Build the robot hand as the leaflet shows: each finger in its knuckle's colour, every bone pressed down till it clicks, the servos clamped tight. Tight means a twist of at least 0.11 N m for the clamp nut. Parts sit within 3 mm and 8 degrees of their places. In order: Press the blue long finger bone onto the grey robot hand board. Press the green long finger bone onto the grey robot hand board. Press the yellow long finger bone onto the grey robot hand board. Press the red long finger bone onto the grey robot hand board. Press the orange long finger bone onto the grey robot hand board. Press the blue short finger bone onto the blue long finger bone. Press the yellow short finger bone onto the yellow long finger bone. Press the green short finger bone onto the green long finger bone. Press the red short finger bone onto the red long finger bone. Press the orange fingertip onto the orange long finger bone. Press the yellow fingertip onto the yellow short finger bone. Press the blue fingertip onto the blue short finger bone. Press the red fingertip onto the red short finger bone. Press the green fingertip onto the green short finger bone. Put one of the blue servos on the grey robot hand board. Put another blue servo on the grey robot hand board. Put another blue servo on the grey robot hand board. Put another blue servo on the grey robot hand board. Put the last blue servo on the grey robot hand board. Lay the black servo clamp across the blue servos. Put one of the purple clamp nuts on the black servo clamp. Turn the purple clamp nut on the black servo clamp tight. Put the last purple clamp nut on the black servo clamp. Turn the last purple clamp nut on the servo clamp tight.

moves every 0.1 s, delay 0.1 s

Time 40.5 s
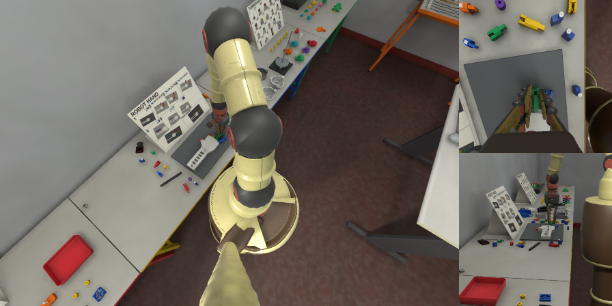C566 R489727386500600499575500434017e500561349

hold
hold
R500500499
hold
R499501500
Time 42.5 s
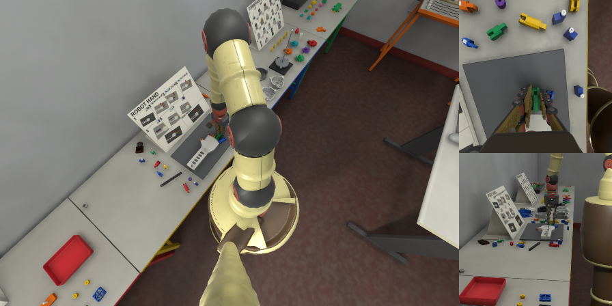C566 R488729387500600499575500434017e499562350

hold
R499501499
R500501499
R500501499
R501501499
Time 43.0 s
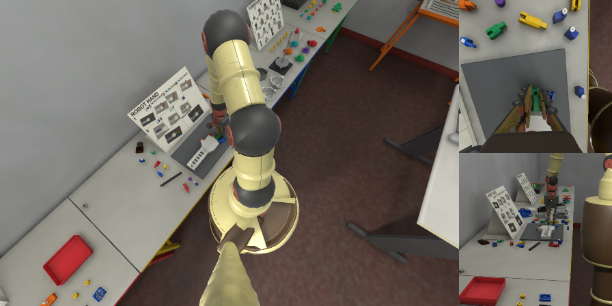C566 R488730387500600499575500434017e499563351

R501501499
R500501499
R500500499
R500501499
R500501499
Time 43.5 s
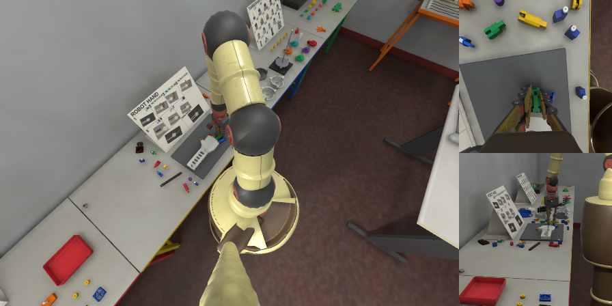C566 R488731387500600499575500434017e499564351

R501501499
R501501499
R501502499
R500498499
hold
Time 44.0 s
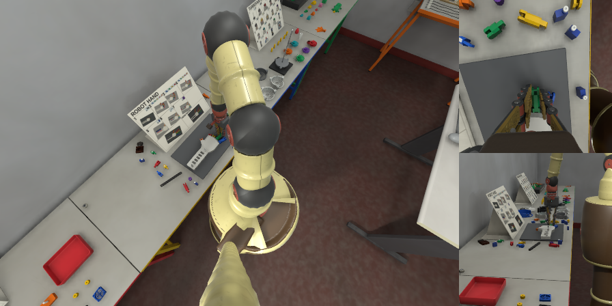C566 R488731387500600499575500434017e499564352

hold
hold
hold
hold
R501499499501500500515
R501499499501500500506
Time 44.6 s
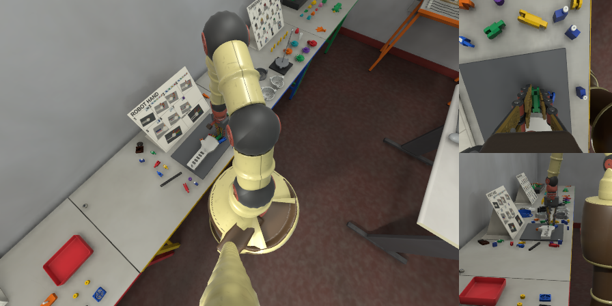C566 R488731387500600500575500434017e499564351

hold
R501499499500500500500
R500498499
hold
hold
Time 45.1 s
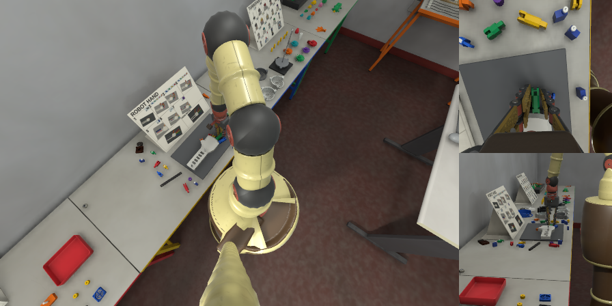C566 R488731387500600500575500434023e499564351

hold
hold
R501489499
R502479501500499500500
R506475506500493500500
R510479510500487500500
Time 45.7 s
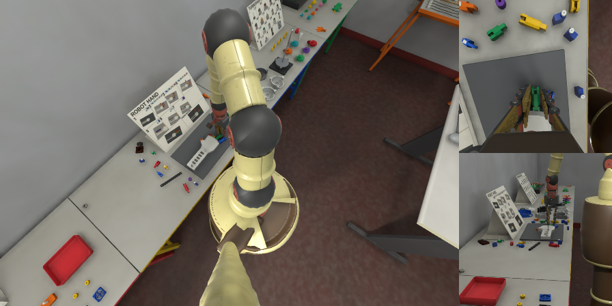C566 R489728387500600500575500434023e500561349

R513487515500482500500
R514493516500481500506
R514498516500481500500
R513498517500481500500
R513498516500481499500
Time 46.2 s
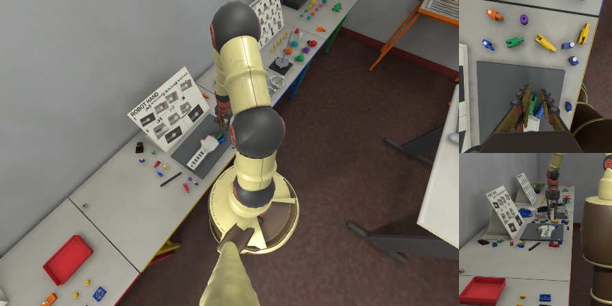C566 R495722394500600500591500458023e505559349

R514498516501481499500
R514499515501481500500
R514499515500481500500
R514498516500481500500
R514498516501481500500
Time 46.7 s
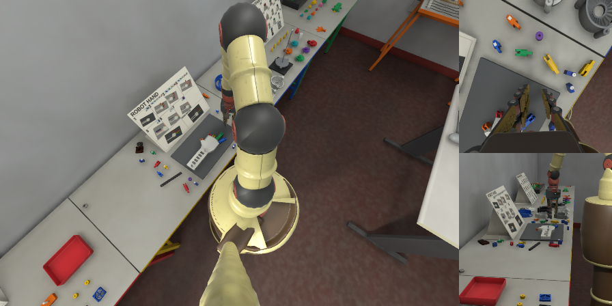C566 R501722403500600500599500490029e509561353

R514498516501481500500
R513497516501481499500
R513498516500482499500
R513499515500482500500
R513501516500481500500
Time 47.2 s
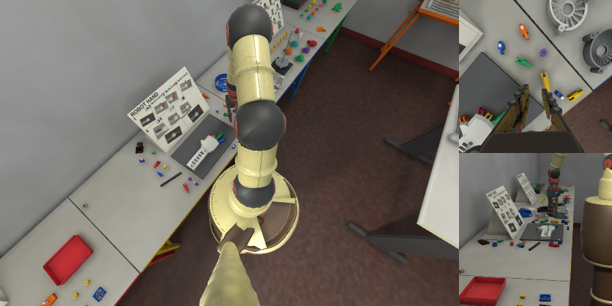C566 R508722411500600500597500523029e513564356

R513503515501482500500
R509507510501488500500
R505510504501495500500
R501507500
hold
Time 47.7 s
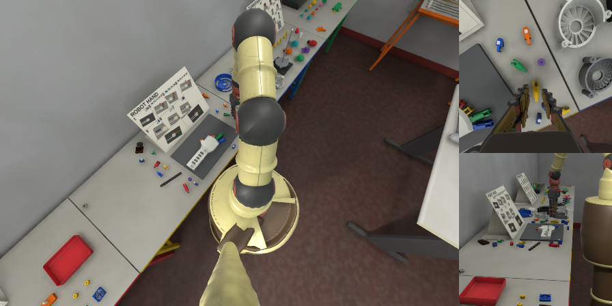C566 R513725417499600500589501546029e516568361

hold
hold
hold
hold
R500501499
R500504499500501500500
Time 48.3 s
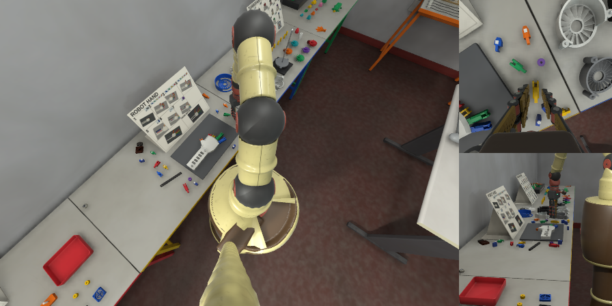C566 R513726418500600500589500546029e516569361

R500505500
R500504500500502500500
R500503500
R500504499
R500504499
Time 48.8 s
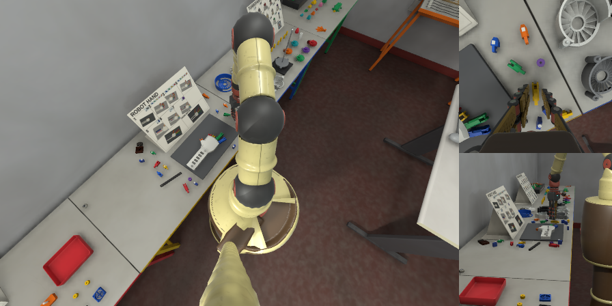C566 R513729418500600500590500544029e516571362

R500504499
R500504499
R501504498
R501504498
R501504498
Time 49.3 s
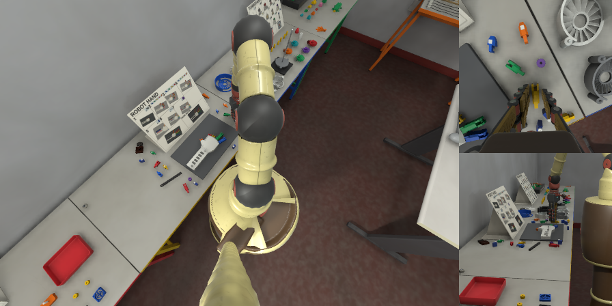C566 R513732418500600500590500544029e516573364

R500504498
R500504498
R500503499
hold
hold
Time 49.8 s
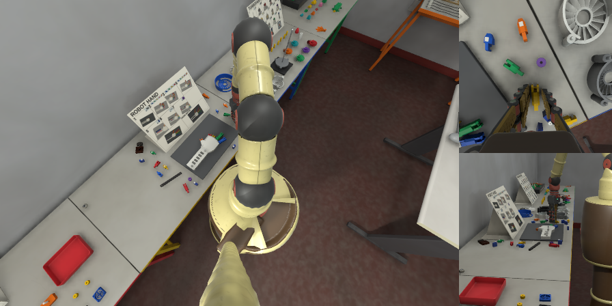C566 R513735418500600500590500544029e516575365

hold
R500498498500500500472
hold
hold
hold
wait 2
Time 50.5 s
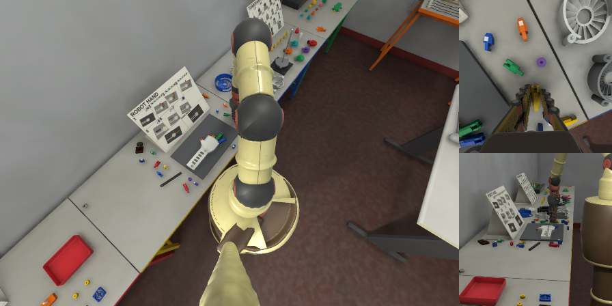C566 R513735418500600500590500544018e516575365

hold
hold
hold
hold
R500487499
R499477498500501500500
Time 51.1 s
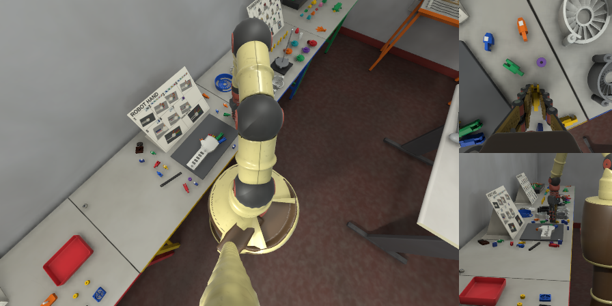C566 R513735418500600500590500544017e516575365

R493469494501506500500
R485471487500513500500
R479478483500517500500
R476486481499519500500
R476491481499520500500
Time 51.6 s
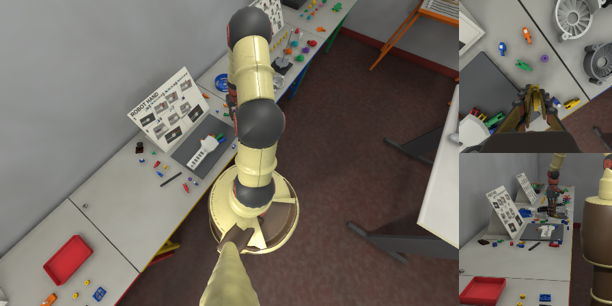C566 R507723413500600501596500527017e513565358

R477491481500520500500
R477491481500520500500
R477494479500520501500
R477497479500520501500
R478501478500520501500
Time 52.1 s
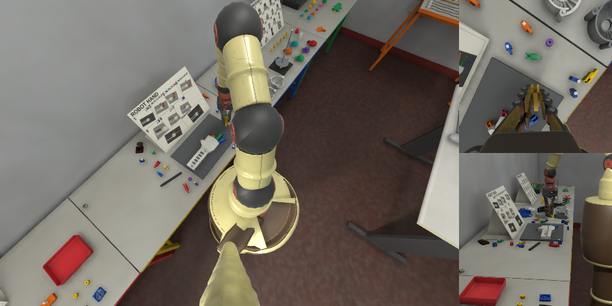C566 R495720404501600501600500492017e506560352

R477503478500520501500
R477506477500520501500
R477509477500520500500
R480512479499519500500
R487514486499513501500
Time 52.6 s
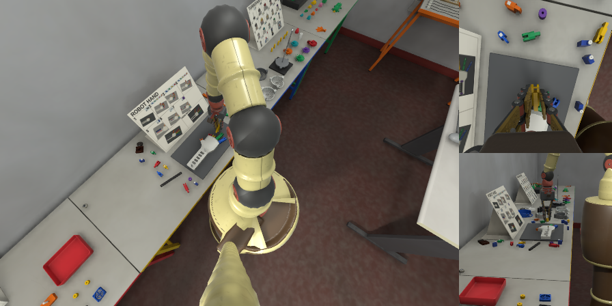C566 R484723393501600501591500458017e498560349

R495515493
R500509498
hold
R500498500501500500500
hold
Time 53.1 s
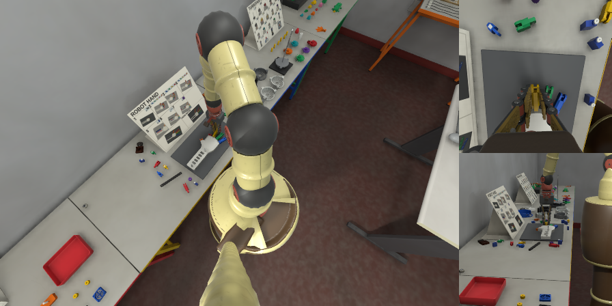C566 R481729391500600500587500451017e495564351

hold
hold
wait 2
R499498500
hold
R499498500
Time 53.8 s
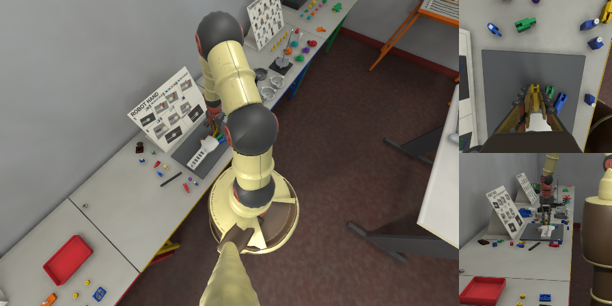C566 R481729391500600500587500451017e495564351

hold
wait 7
R501499499
R501500499
R500501499
hold
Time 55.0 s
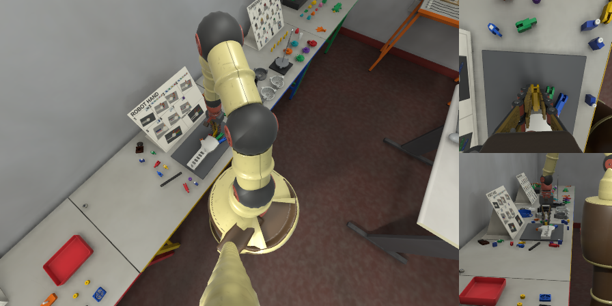C566 R481729392500600500587500451017e495564351

R500500499
R500500499
R499501499
R499501499
hold
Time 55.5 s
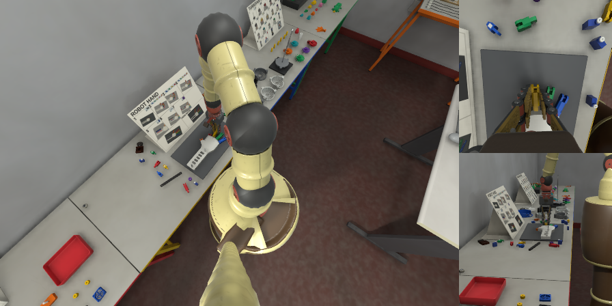C566 R481730391500600500587500451017e495565352

R500500499
R500501500
R499501500
R499501500
R499500499
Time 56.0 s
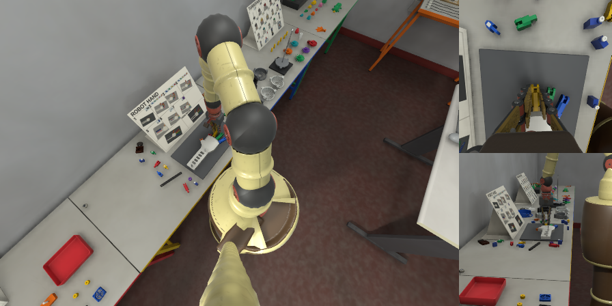C566 R481731392500600500587500451017e494566352

R499501499
R499501499
hold
R500498499500500500500
hold
R500498499500500500500
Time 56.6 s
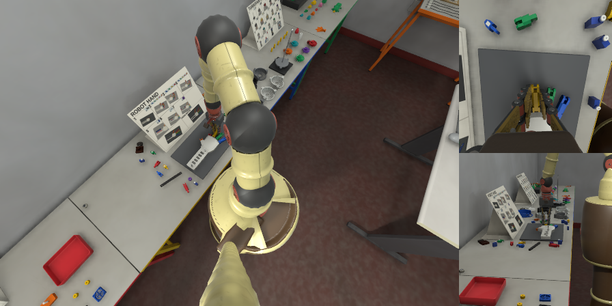C566 R481732392500600500587500451017e494567353

hold
hold
hold
R499498499500500500514
R499498499500500500504
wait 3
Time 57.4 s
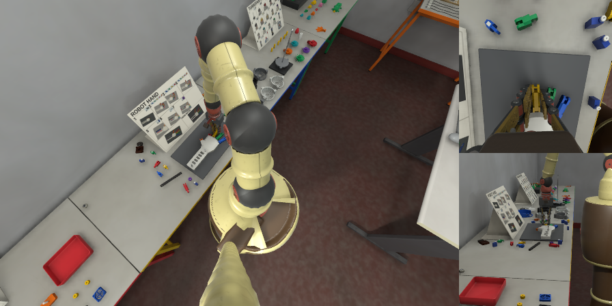C566 R481732392500600500587500451024e494567352

hold
hold
hold
hold
R500488499
R499478498
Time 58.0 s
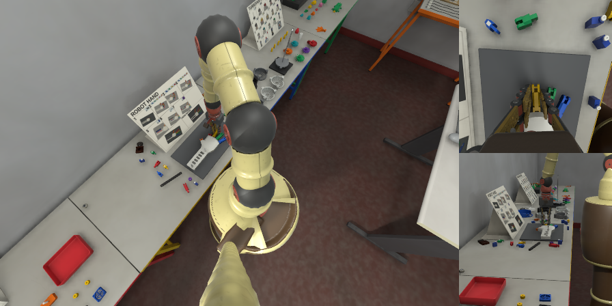C566 R481732391500600500587500451021e494567352

R496468492501498500500
R491466482500495500500
R485471472500491500500
R482479465500488500507
R481486460499486500500
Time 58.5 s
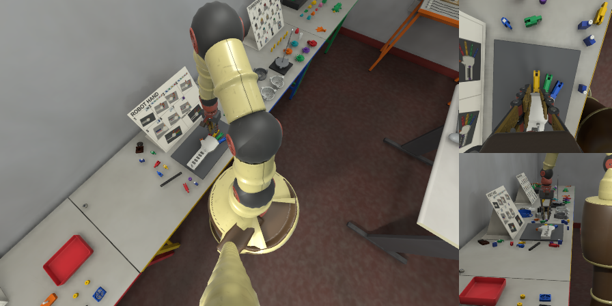C566 R476718384500600501591500459021e494556342

R481487460499486500500
R480490459499486500500
R480494457500485500500
R480498457500484500500
R481499457499484500500
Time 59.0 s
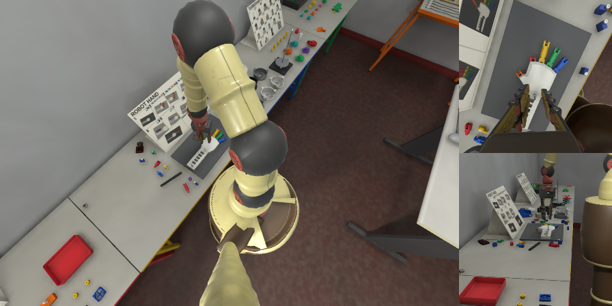C566 R466713364501600501598500483028e489549329

R480499457499484500500
R481499456499484501500
R481500457499484501500
R481501458499484501500
R480501458499484500500
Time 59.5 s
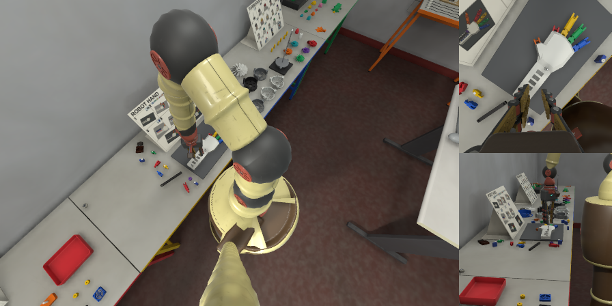C566 R456714343500600502599499510028e483547318

R481501457499484500500
R481502457499484501500
R482504457499485501500
R483508458499486501500
R483513460499487500500
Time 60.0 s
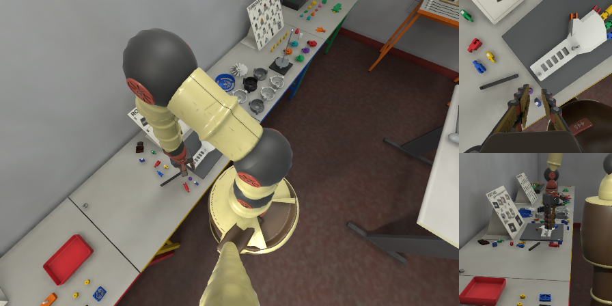C566 R446715322501600502593499536028e475547307

R483519461498488500500
R485523464498490501500
R490521477499494501500
R498516491
R500508499
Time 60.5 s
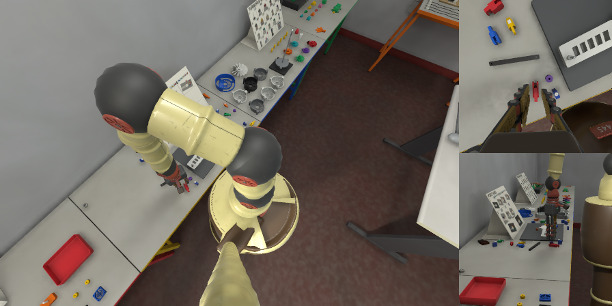C566 R439725307501600501586498551028e463554299

R502502500499500501500
hold
hold
hold
hold
hold
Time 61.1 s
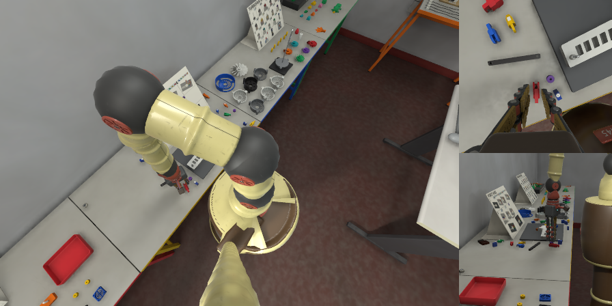C566 R439727307500600501586499551028e461556299

R502499501
R502499502
hold
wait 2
R501499500
R502501500
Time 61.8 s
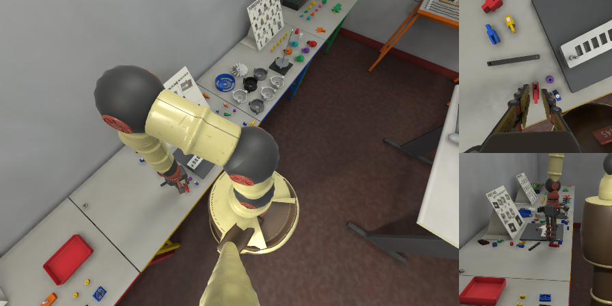C566 R439727307500600501586500551028e461556300

R502503501500501500500
R502505501
R501505501500501500500
R501505500
R501504500
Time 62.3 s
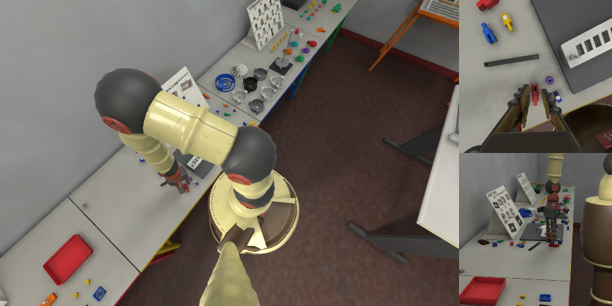C566 R440729308501600500587499550028e460558301

R502504500
R502504500
R501504500
R501504500
R500504500
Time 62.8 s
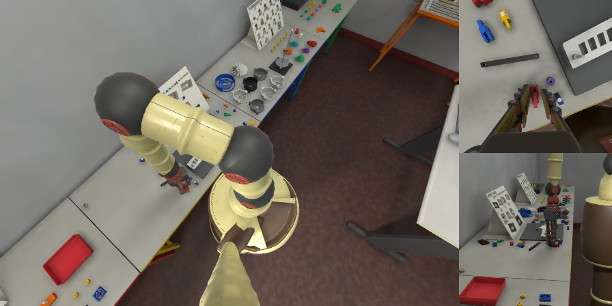C566 R440732308501600500587499550028e458560301

R501504500
R501502500
hold
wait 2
R501499500500500501472
hold
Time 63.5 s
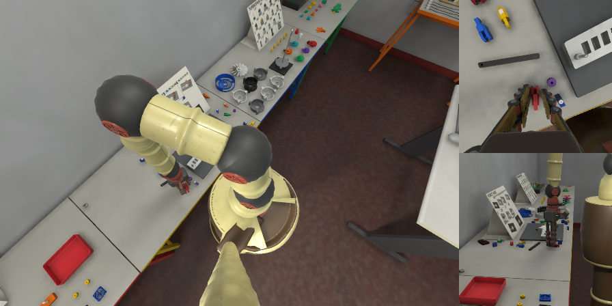C566 R440734308500600501587499550028e456562302

hold
hold
hold
hold
hold
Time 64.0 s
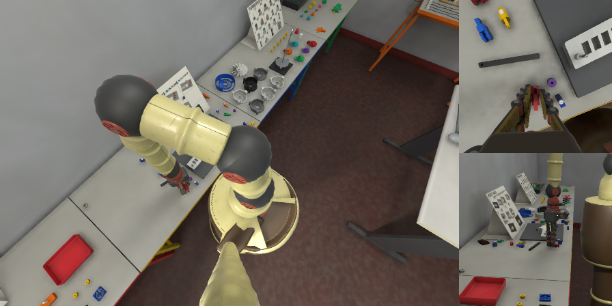C566 R440734308500600501587500550017e456562302

hold
hold
hold
R501488501
R502477502500501500500
R503465507500502500500
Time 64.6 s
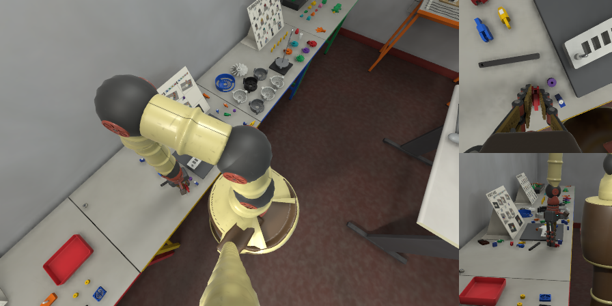C566 R440733308500600501587500550017e457561301

R506463514500504499500
R509467526500507499500
R511475537500509499500
R514483543500511499500
R516487544500512499500
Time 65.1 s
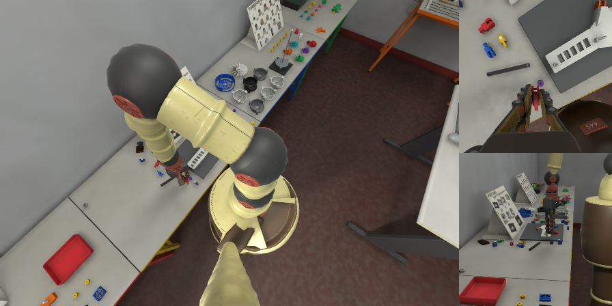C566 R442718317500600500591500542017e470549304

R518491544500513500500
R519494544501513500500
R520497544501513499500
R519498544501513499500
R519499545501513499500
